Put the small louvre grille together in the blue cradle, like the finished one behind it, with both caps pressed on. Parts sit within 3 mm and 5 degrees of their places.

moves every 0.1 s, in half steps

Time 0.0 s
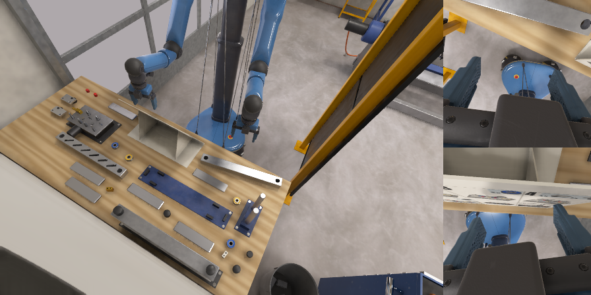C557 R420713446500600500403500524094e450677517 L545712404500600500403500524094e561671481

R500500500500500500482
R496502506
R491506518500498500500
R483512533
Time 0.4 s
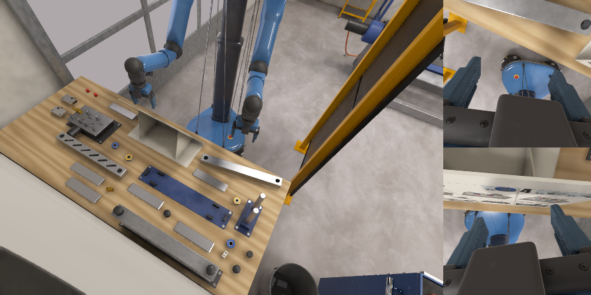C557 R419714449500600500403500523080e449678519 L545712404500600500403500524094e561671481

R474518547500496500500 L500498502
R464522559500494500500
R454522564500492500500
R448518564500488500500
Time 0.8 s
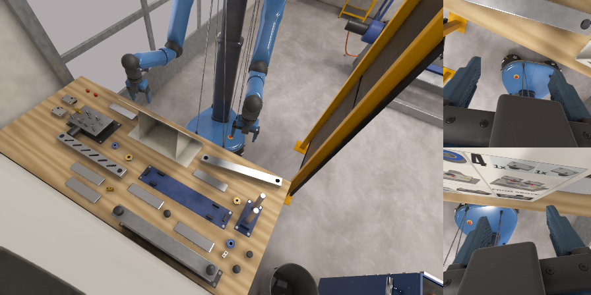C557 R410718462501600500402500517076e449682528 L545712404500600500403500524094e561671481

R442516562500486500500
R442516562500488500500
R444516564502488502500
R446514566502486502500
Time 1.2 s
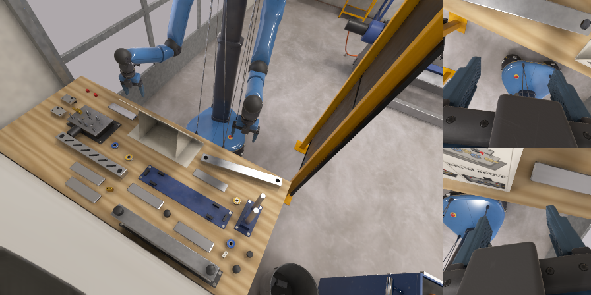C557 R398722476500600500400500507076e447685535 L545712404500600500403500524094e561671481

R448512568500486500500
R452512572500486500500
R456512572500486502500
R458514573500486502500
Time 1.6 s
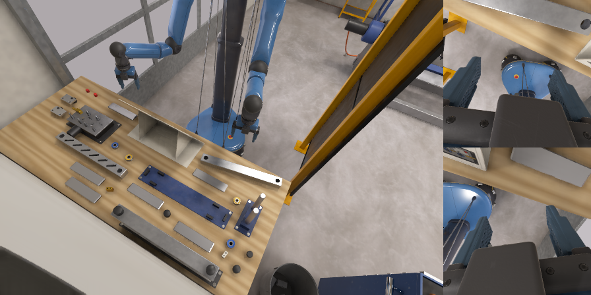C557 R387725492500600500400500496076e446686542 L545712404500600500403500524094e561671481

R463514577500486500500
R467514579502486500500
R469514579502486500500
R475514581500486500500
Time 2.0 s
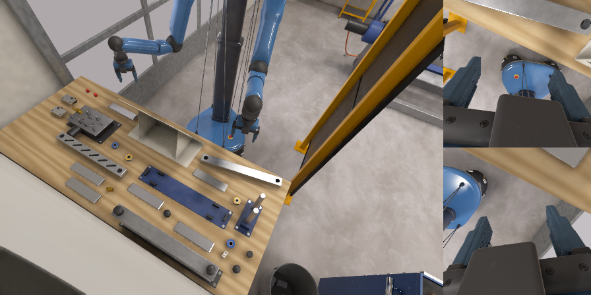C557 R380728510501600500401501485076e447688549 L545712404500600500403500524094e561671481

R479514581500484502500
R483510579502486502500
R488508574502488500500
R492508558500490500500
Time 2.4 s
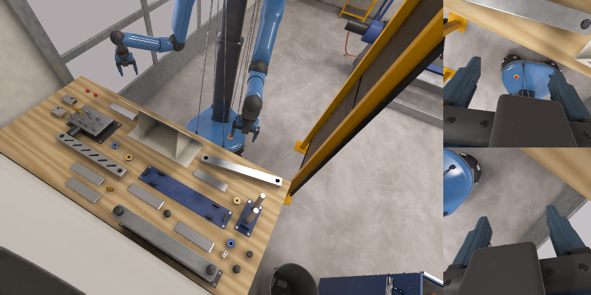C557 R377731527501600500403500474076e449689555 L545712404500600500403500524094e561671481

R493506540500492500500
R497502524
hold
hold
hold
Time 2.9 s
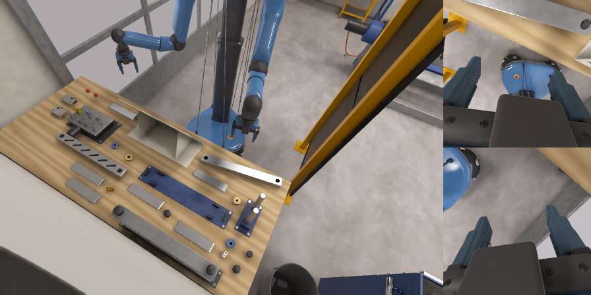C557 R377731531500600500404500472076e451689556 L545712404500600500403500524094e561671481

hold
hold
B501496504
B502489511
B503481518
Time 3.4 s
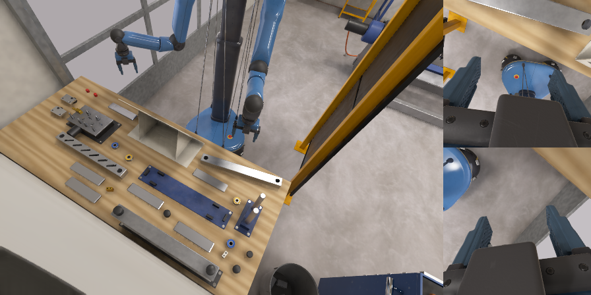C557 R376731529500600500404500470076e449689555 L546712404500600500403500522094e560671481

R494504500 B504474525
B505467531
B507461537
B508456542
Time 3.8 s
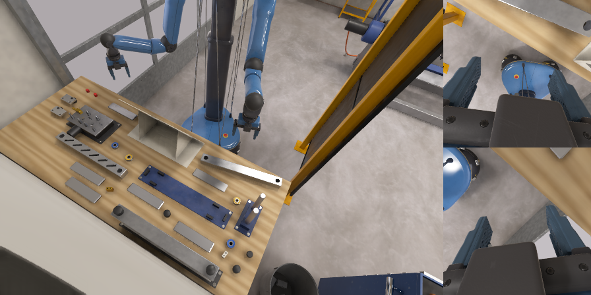C557 R365731516500600500408500462076e436689549 L547712408500600500401500513094e554671486

B509452548
B510447552
B512443555
B512441557
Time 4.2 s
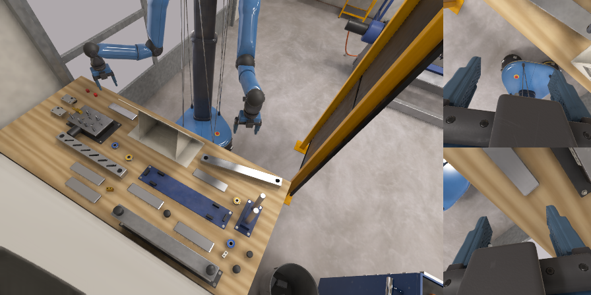C557 R352731492500600500415500448076e416689535 L548712414500600500400500497094e543671492

B512439559
B513438560
B513438561
B512439560
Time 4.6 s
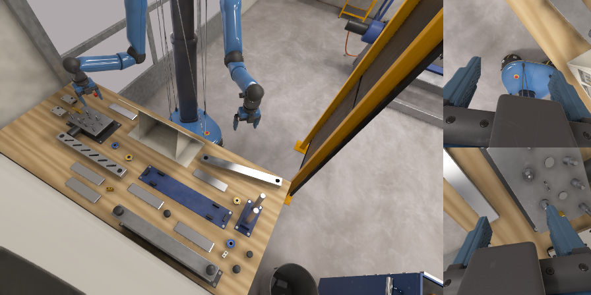C557 R341731461500600500426501433076e397689516 L548712421500600500402500479094e529671496

B512441558
B512443556
B510446553
B509450548
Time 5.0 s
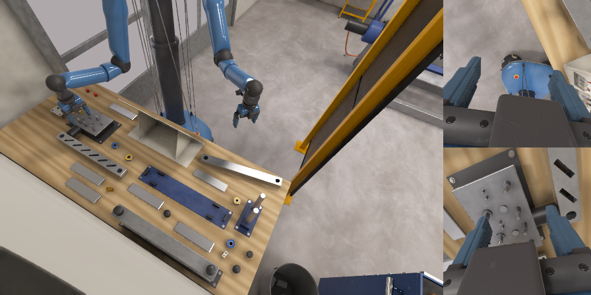C557 R337731431500600500439501421076e382689494 L548712427500600500407500462094e516671498

B508456543
B507461538
B506467533
B505473526
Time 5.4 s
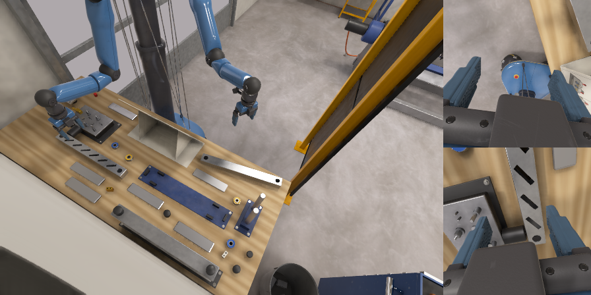C557 R336732410500600501449501414076e374689478 L546712431500600500413500451094e506671498

B503480519
B502488512
hold
hold
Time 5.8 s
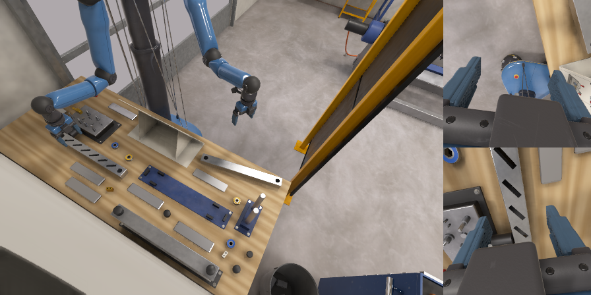C557 R337732402500600501452501412076e371689473 L546712432500600500415500448094e503671498

hold
hold
hold
hold
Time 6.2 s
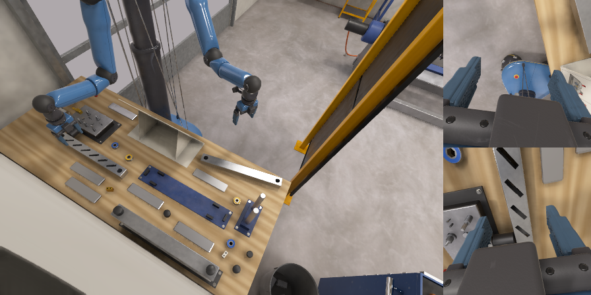C557 R338731403500600500452500412076e372689473 L547712433500600500415500448094e503671498

hold
hold
hold
hold
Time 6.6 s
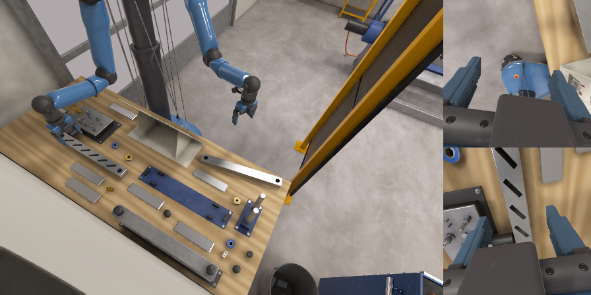C557 R337731403500600500452501412076e371689473 L546712432500600500415500448094e503671498

R506508500500500500496
R510522496
R518538491
R524548491500500500506
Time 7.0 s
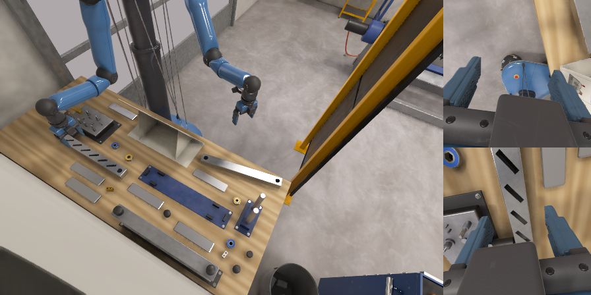C557 R340736402500600501452501412072e372690473 L546712433500600500415500448094e503671498

R528558491
R530564491
R524562493
R518554495498502500500
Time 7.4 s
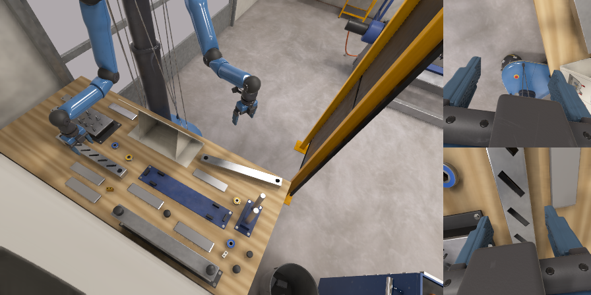C557 R346750400500600501452501412072e374690474 L546712433500600500415500448094e503671498

R510540498
R506528498
R502514498
hold
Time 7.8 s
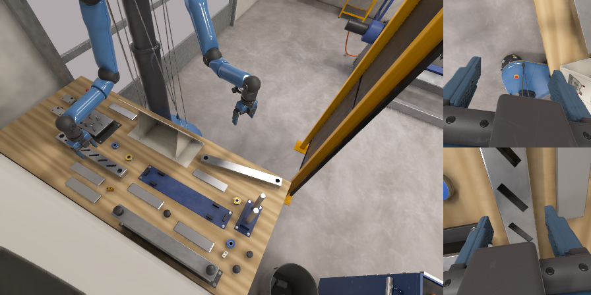C557 R347757399500600500452500413072e374690474 L546712432500600500415500448094e503671498

R500498502
hold
R500500500
R500506500
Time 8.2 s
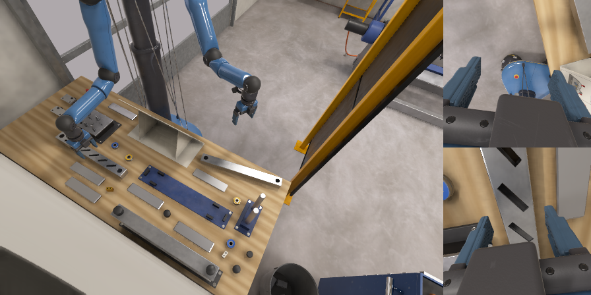C557 R347757399500600500451500413072e374690474 L546712433500600500415500448094e503671498

R498512502
R498520502
R496526502
R496528502
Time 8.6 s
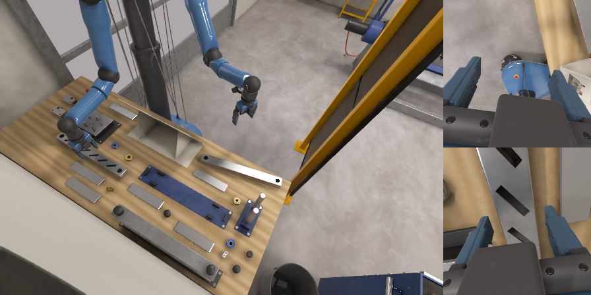C557 R347761400500600500452500413072e374690474 L546712433500600500415500448094e503671498

R498528502500498500500
R498524502
R498516504
R500506502
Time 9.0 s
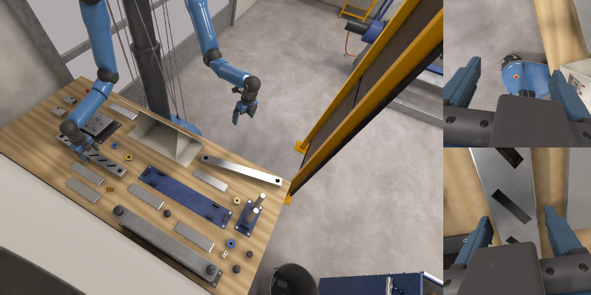C557 R346766400500600500452500412072e374690473 L546712432500600500415500448094e503671498

hold
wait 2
R500500500500500500463
hold
hold
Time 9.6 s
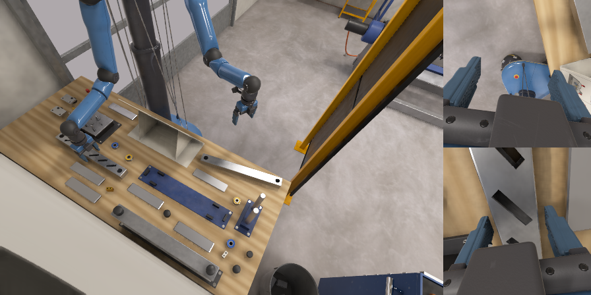C557 R346766400500600500452500412072e374690473 L546712433500600500415500448094e503671498

hold
hold
hold
hold
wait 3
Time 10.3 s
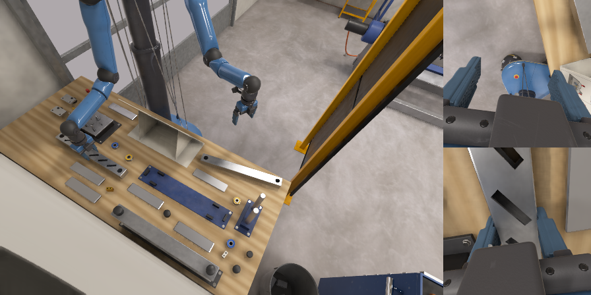C557 R346766400500600500452500412050e374690473 L546712433500600500415500448094e503671498

R500494502 L500494500
R500482502e500482500 L500482500e500482500
R500466500e500466498 L500470500e500468500
R500462498e500464498 L500468502e500464500
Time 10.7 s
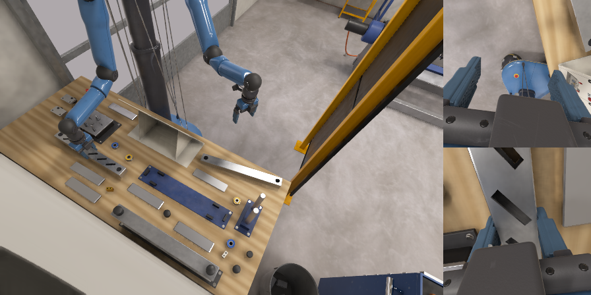C557 R346762400500600500452500412050e374686473 L546708432500600500415500448094e503667498

R500470502e500476500 L500478504e500476500
L500490502
hold
R500498500
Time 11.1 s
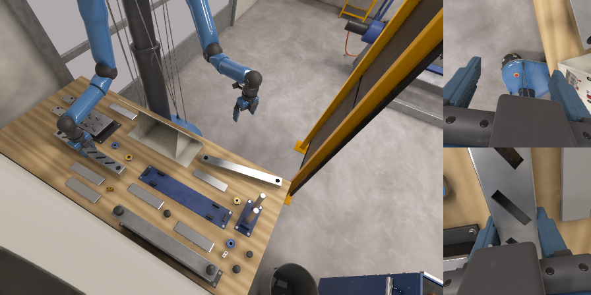C557 R346760400500600500452500412050e374683473 L546706432500600500415500448094e503664498

hold
hold
R496486500
R492476498
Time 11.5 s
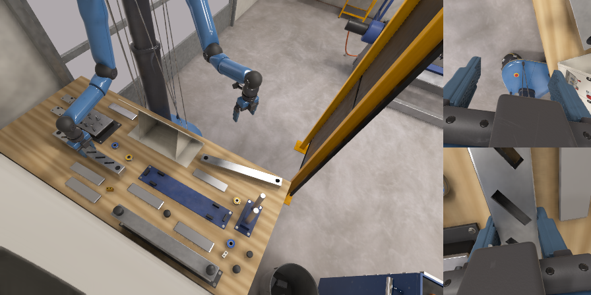C557 R346758400500600500452500412050e374683473 L546706432500600500415500448094e503664498

R488464498
R484454497
R480446495500498500500
R478440495
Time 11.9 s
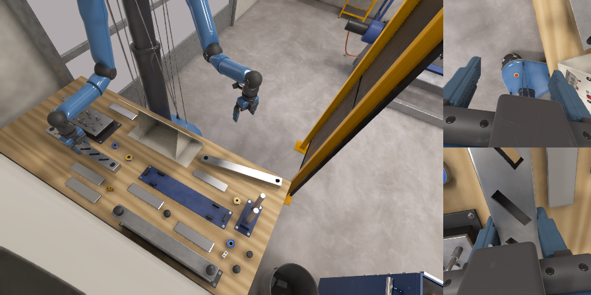C557 R342748399500600500453500412050e373683473 L546706432500600500415500448094e503664498

R478438493
R478438493
R478438493500498500500
R478438493
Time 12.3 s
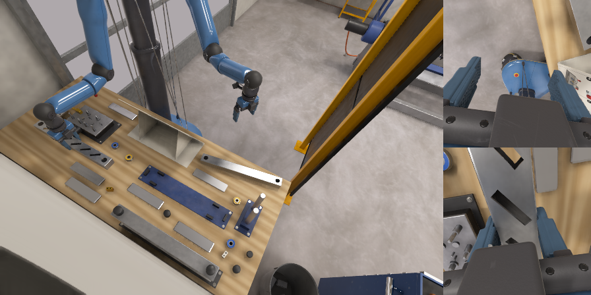C557 R337735398500600500454500411050e371682470 L546706432500600500415500448094e503664498

R478438495
R478440495500498500500
R480444495
R482450495
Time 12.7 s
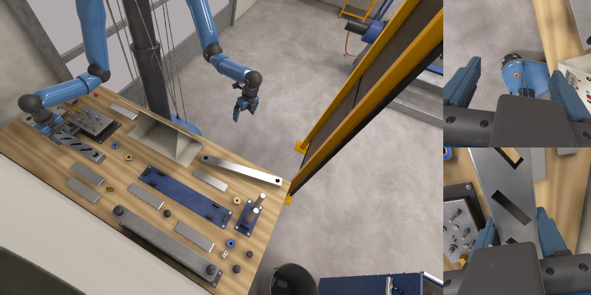C557 R332723396500600500455500411050e368681466 L546706432500600500415500448094e503664498

R486462496
R492474498
R496484500
hold
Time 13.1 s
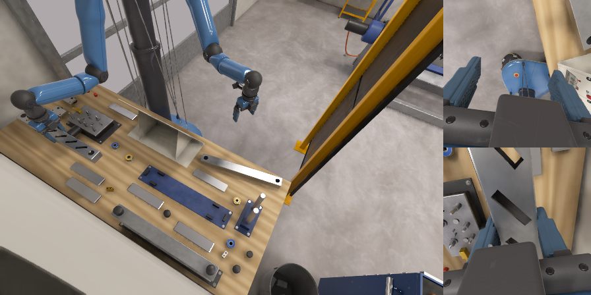C557 R330719396500600500455500411050e366680464 L546706432500600500415500448094e503664498

hold
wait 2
B502501500
B504502500
B507504500
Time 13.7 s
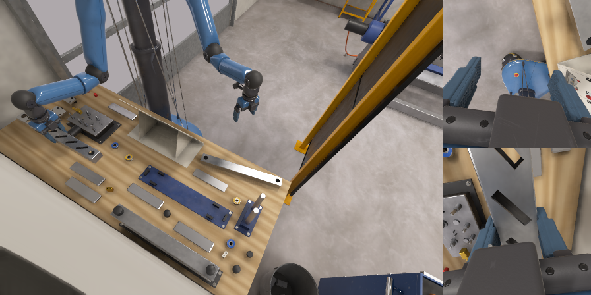C557 R331719395501600500455500411050e367680464 L547705432500600500415500448094e504664497

B509506499
B511507499
R504496500 B513507500
B515509500
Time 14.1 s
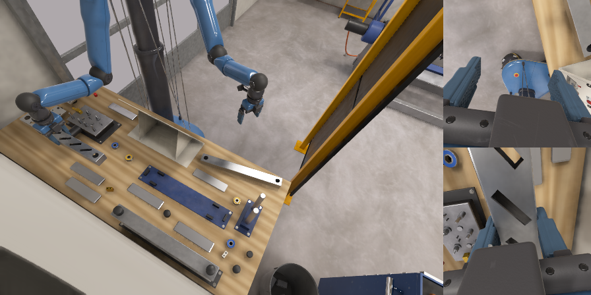C557 R337719392500600500455500411050e372680461 L553706429500600500415500448094e509664495

B517510499
B519511499
B521512499
B522514499
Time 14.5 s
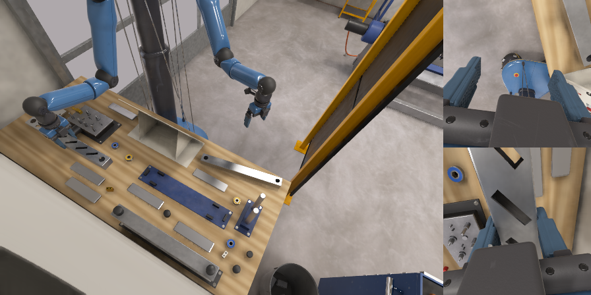C557 R345719388501600500455500411050e380680457 L561705423500600500414500448094e517664490

B524515499
B526516499
B528517499
B529517499
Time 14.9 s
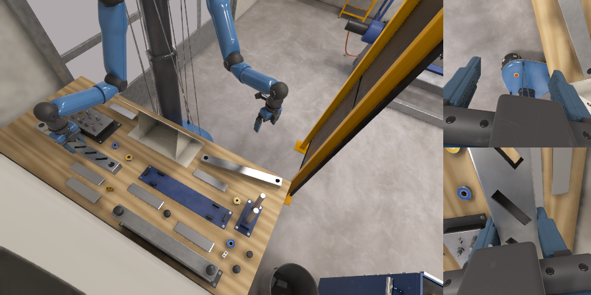C557 R357719382500600500454500411050e392680451 L573706417500600500414500449094e529664484

B530518499
B531519499
B533520498
B534520498
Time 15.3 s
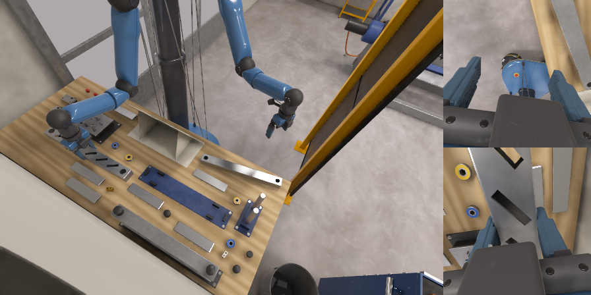C557 R371719375500600500454500411050e406680443 L587705408500600500414500449094e544664476

B534521499
B535521499
B536521499
B537522499
